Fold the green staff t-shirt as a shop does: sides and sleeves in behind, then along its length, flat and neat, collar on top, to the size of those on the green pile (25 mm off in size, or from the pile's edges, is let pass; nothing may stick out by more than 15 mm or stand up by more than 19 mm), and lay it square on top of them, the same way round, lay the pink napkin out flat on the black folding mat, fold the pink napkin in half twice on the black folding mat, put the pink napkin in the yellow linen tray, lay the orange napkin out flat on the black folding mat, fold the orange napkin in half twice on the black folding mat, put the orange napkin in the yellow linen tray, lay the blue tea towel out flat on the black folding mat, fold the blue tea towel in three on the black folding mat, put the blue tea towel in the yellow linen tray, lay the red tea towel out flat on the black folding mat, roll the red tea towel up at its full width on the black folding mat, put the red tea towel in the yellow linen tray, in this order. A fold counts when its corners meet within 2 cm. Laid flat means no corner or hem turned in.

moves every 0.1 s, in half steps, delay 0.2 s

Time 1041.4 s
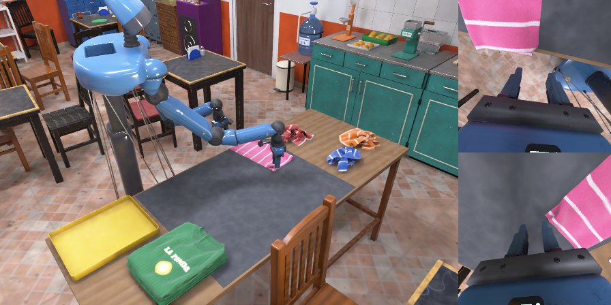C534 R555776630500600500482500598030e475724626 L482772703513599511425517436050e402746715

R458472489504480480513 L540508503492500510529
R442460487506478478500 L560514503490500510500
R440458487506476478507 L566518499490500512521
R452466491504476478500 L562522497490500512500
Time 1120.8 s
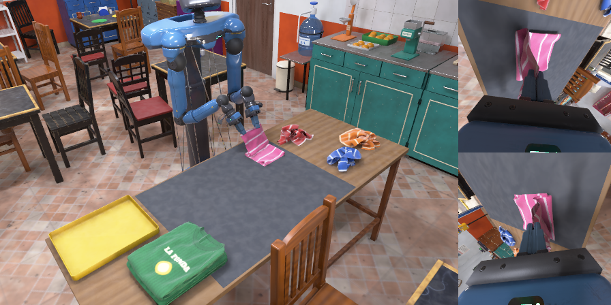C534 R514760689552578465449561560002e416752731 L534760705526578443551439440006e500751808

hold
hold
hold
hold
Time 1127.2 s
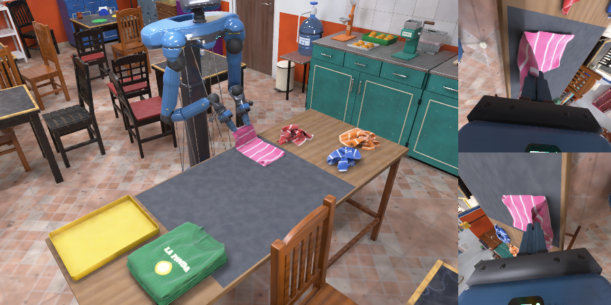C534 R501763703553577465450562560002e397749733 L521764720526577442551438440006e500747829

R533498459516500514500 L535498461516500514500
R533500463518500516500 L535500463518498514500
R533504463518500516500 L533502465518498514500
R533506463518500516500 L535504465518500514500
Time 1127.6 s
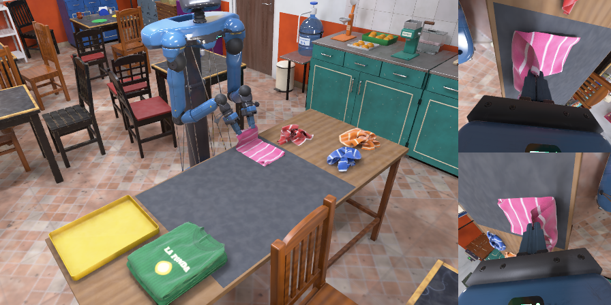C534 R508764695544586475444548567002e415752731 L528764712517586452556452433006e500751808

R533506463518500516500 L537506463518500514500
R533508463518500516500 L535508465520500516500
R531508464518500514500 L531510466518500516500
R529508468516502512500 L529510468516500514500
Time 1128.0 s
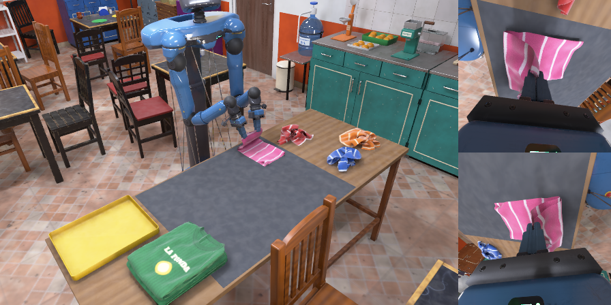C534 R515765686533594488439531573002e433751723 L535765704507593465561468427006e506751788

R524508470514502512500 L526510470516500512500
R522510472514500512500 L522510472514500510500
R524512472514500512500 L522512474512498510500
R522512474514500512500 L522514474512498510500
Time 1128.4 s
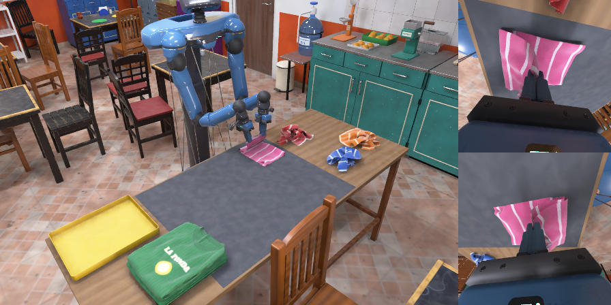C534 R521767679523597500437515576002e446746714 L542768696496597478563486424006e514748773

R522514474512500510500 L524514472512500510500
R524518472512500510500 L524518472512500510500
R524522470512500510500 L526520472512500510500
R520520476512500510500 L522520476512500510500
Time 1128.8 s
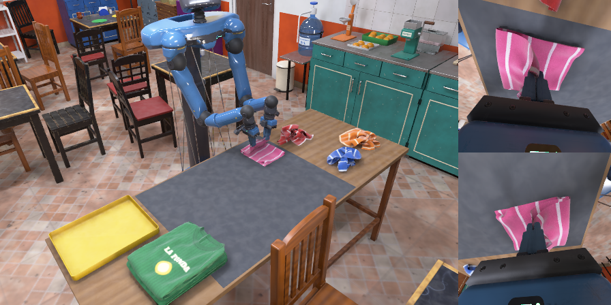C534 R527770673514598511436501577002e455741707 L547771690488599488565499424006e520743764

R514516484510500508500 L514516482512500508500
R508508492506500506500 L508508492506500504500
hold
hold
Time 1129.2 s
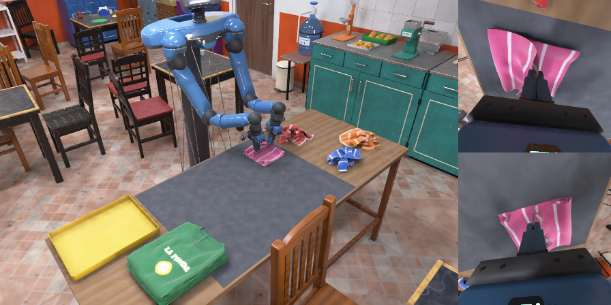C534 R531775668506598520436489576002e463735700 L551776685480598498564511424006e526737755

L498498502500500500500
R498500500 L500498500
hold
hold
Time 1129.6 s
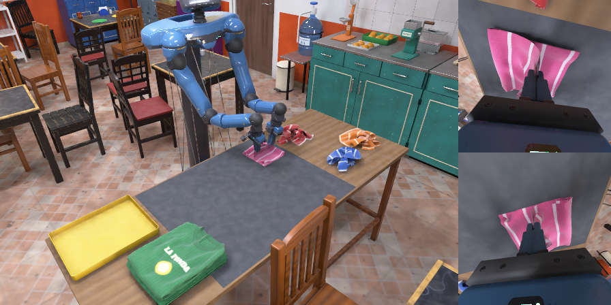C534 R532775667505598520436488576002e464734700 L551776685479598498564512424006e526737754

hold
hold
hold
hold
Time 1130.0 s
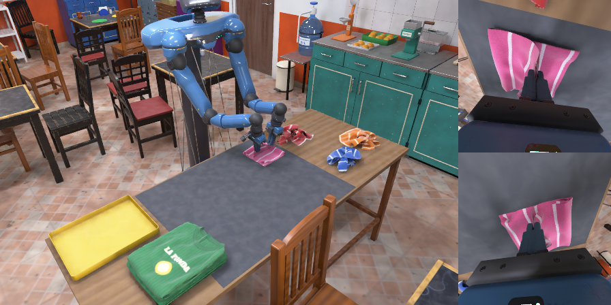C534 R531775667505598521436487576002e464734700 L552776685479598498564512424006e527736754

L500500500
hold
hold
hold
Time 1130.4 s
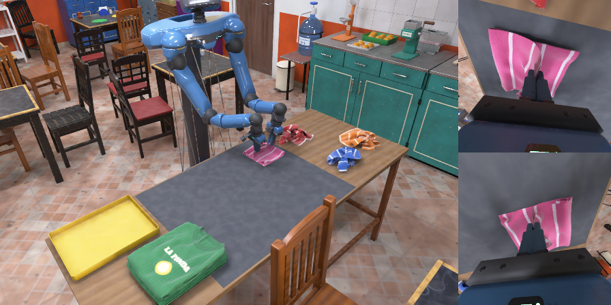C534 R531775667505598521436488576002e464734700 L552776685479598498564512424006e527736754

hold
hold
hold
hold
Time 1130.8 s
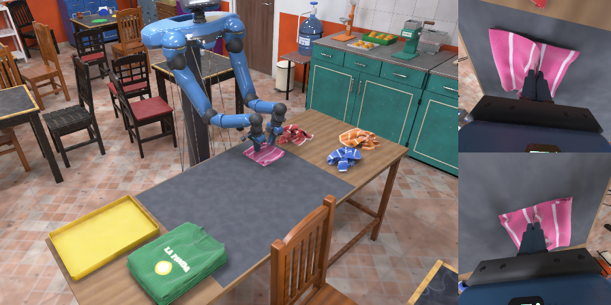C534 R531775667505598521436488576002e464734700 L552776685479598498564512424006e527737754

hold
hold
hold
hold
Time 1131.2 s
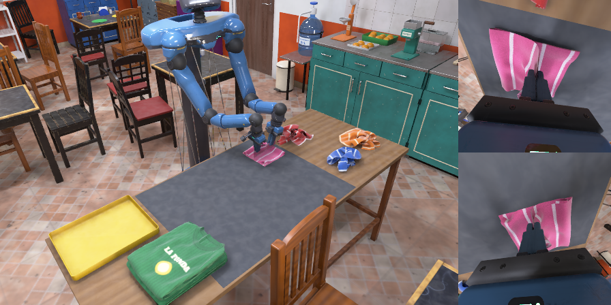C534 R531775667505598521436488576002e464734700 L552776685479598498564512424006e527736754

hold
hold
hold
hold
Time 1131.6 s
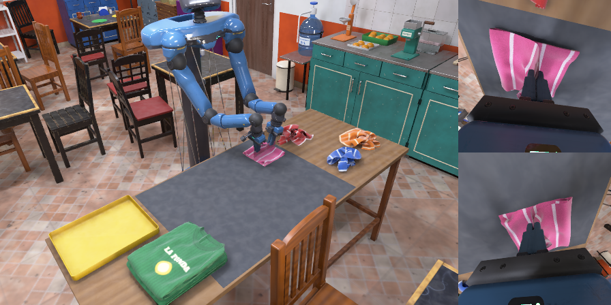C534 R531775667505598521436488576002e464734700 L552776685479598498564512424006e526737754

hold
hold
hold
hold
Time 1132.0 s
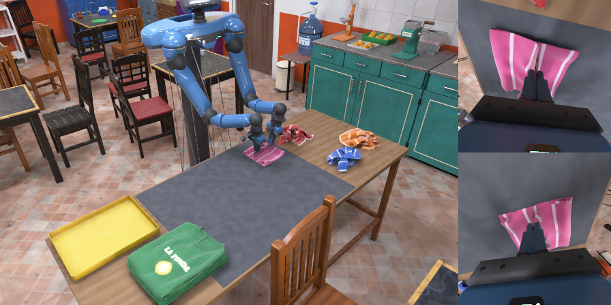C534 R531775667505598521436488576002e464734700 L552776685479598498564512424006e526737754

hold
hold
hold
hold
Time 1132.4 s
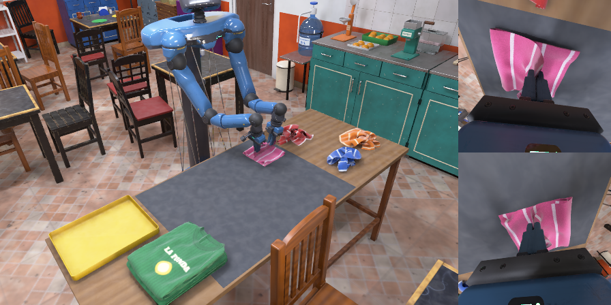C534 R531775667505598521436488576002e464734700 L552776685479598498564513424006e527736754

hold
hold
hold
hold
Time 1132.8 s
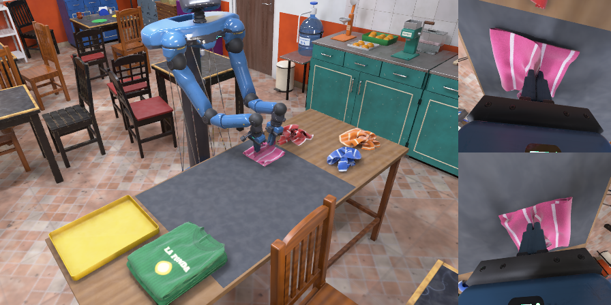C534 R531775667505598520436488576002e464734700 L552776685479598498564512424006e526737754

hold
hold
hold
hold
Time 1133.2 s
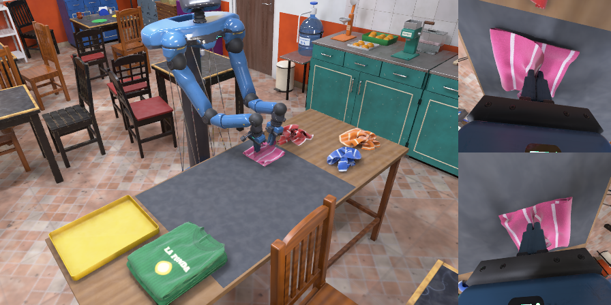C534 R531775667505598521436488576002e464734700 L552776685479598498564512424006e526737754

hold
hold
hold
hold
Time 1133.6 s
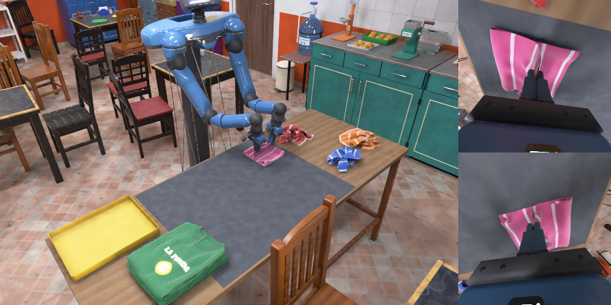C534 R531775667505598521436488576002e464734700 L552776685479598498564512424006e527737754

hold
hold
hold
hold
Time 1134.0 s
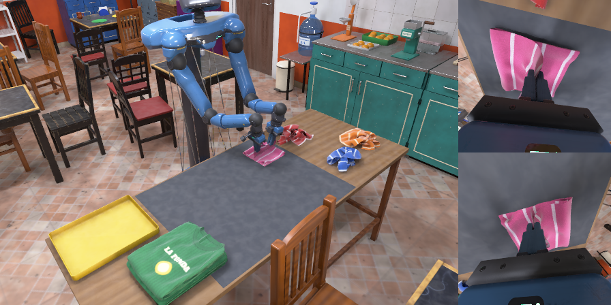C534 R531775667505598521436488576002e464734700 L552776685479598498564512424006e526737754

hold
hold
hold
hold
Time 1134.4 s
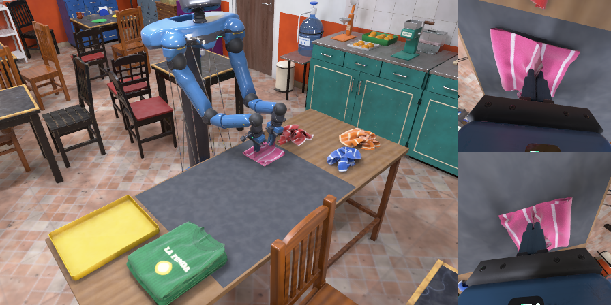C534 R531775667505598521436487576002e464734700 L552776685479598498564512424006e527736754

hold
hold
hold
hold
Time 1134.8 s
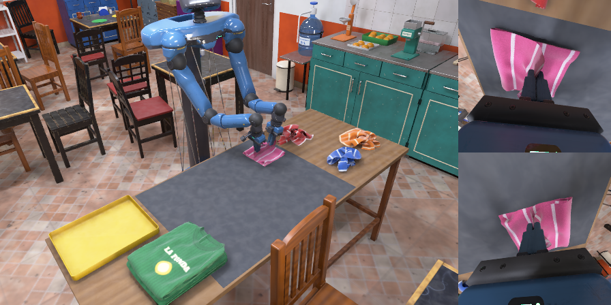C534 R531775667505598521436488576002e464734700 L552776685479598498564512424006e527736754

hold
hold
hold
hold
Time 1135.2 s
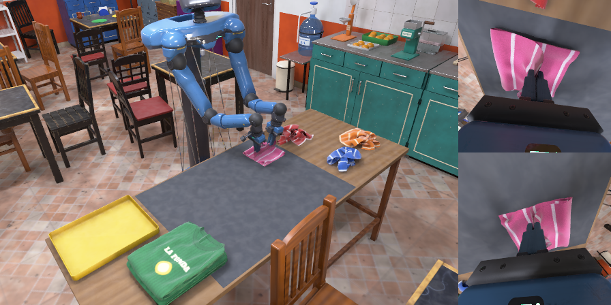C534 R531775667505598521436488576002e464734700 L552776685479598498564512424006e527736754

hold
hold
hold
hold
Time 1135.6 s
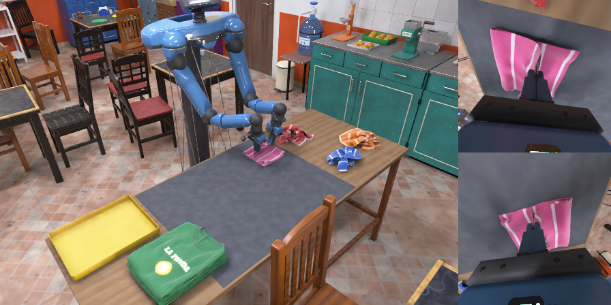C534 R531775667505598521436488576002e464734700 L552776685479598498564512424006e526737754

hold
hold
hold
hold
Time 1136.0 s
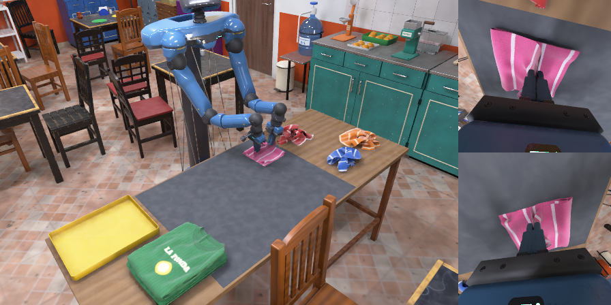C534 R531775667505598521436488576002e464734700 L552776685479598498564512424006e526737754

hold
hold
hold
hold
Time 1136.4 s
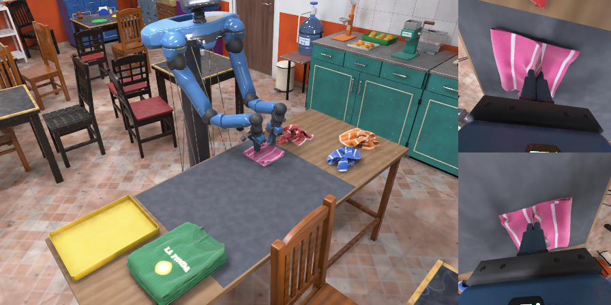C534 R531775667505598521436488576002e464734700 L552776685479598498564512424006e527737754

hold
hold
hold
hold
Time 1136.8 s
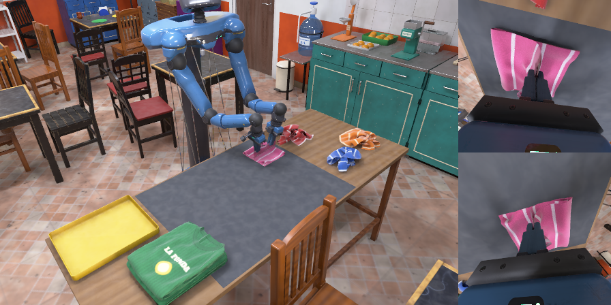C534 R531775667505598521436488576002e464734700 L552776685479598499564513424006e527736754

hold
hold
hold
hold
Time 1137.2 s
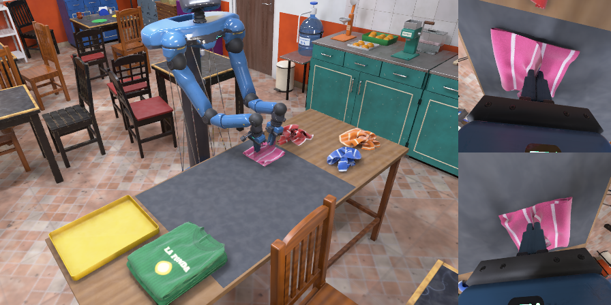C534 R531775667505598521436488576002e464734700 L552776685479598498564512424006e527737754

hold
hold
R502500498502500500500 L502500498
R504500496504500502500 L504500494502500502500
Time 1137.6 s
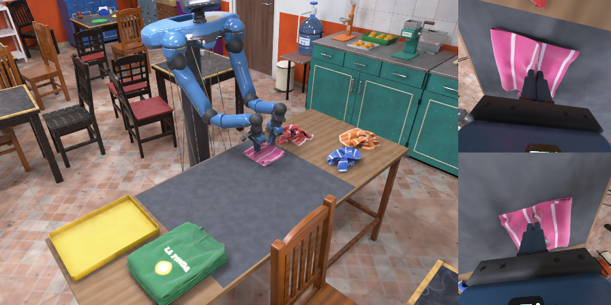C534 R531775667505598521436488576002e464734700 L552776685479598498564512424006e526737754

R508502492 L508502492504500504500
R510502488502500504500 L512504488504500504500
R512504486504500504500 L512504488504500502500
R512504488504500502500 L512504488504500502500
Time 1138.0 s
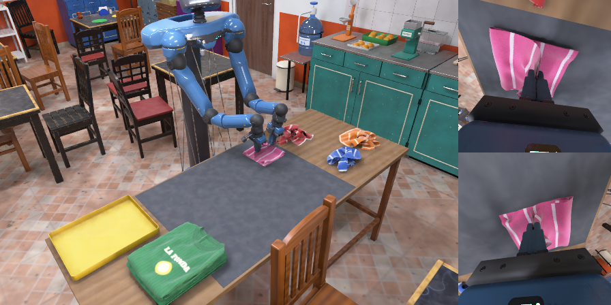C534 R532776666504597522436485576002e465733698 L553776684478598500564514424006e528735752

R510506490502500502500 L512506488
R508506488502500502500 L512506488502500502500
R510508488504500504500 L510508490504500504500
R510508488504500504500 L510508490
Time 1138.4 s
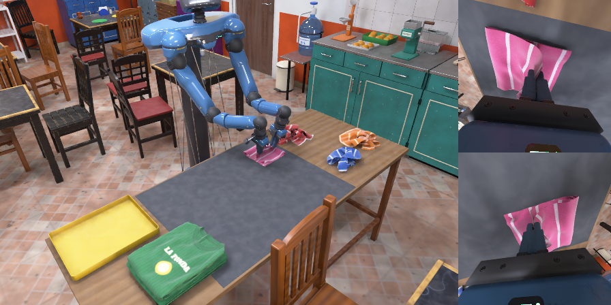C534 R535777664502597525437482575002e469729695 L555778681476597502563518425006e531731748

R506506490 L508506492504500502500
R504504494502500502500 L504504494
R500502498 L502500496500498502500
hold
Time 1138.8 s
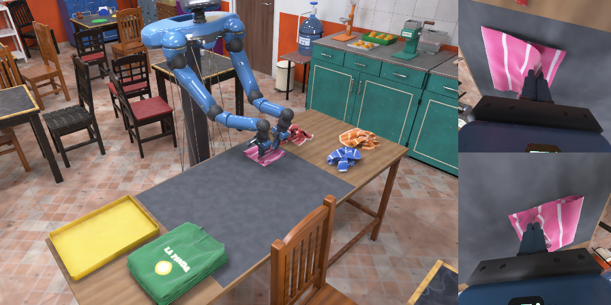C534 R537779661500596527437479575002e472725692 L557780679473596506562522425006e533727745

L500500502500500500500
hold
hold
hold
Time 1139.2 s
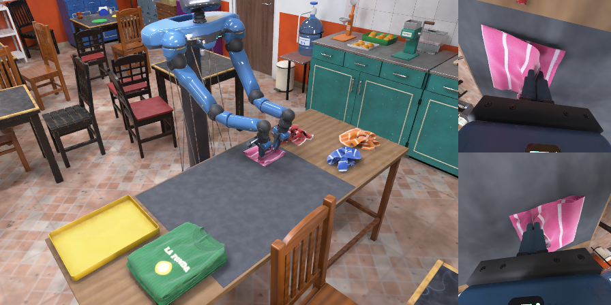C534 R537779661499596528437478575002e473723691 L558780678472596505563522425006e534727744

hold
hold
hold
hold
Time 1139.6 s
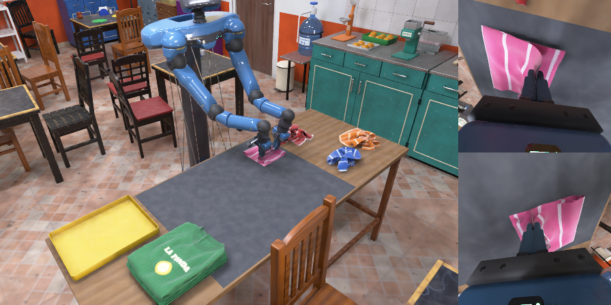C534 R537779661499596528437478575002e473724691 L558780678474596505563521425006e533727744

hold
hold
hold
hold
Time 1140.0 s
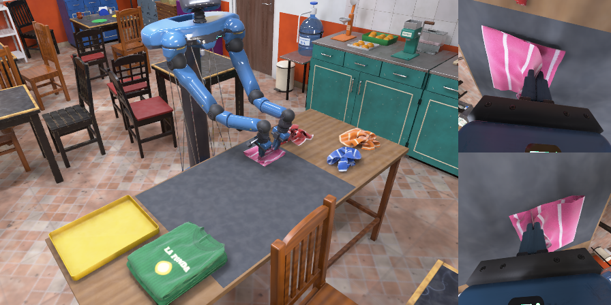C534 R537779661499596528437478575002e473724691 L558780678473596506563522425006e534726744

hold
hold
hold
hold
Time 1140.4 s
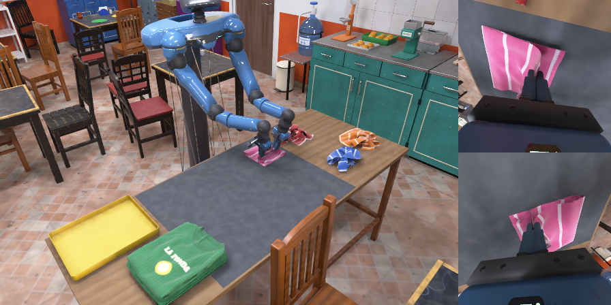C534 R537779661499596528437478575002e473724691 L558780678473596506563523425006e534726744

hold
hold
hold
hold
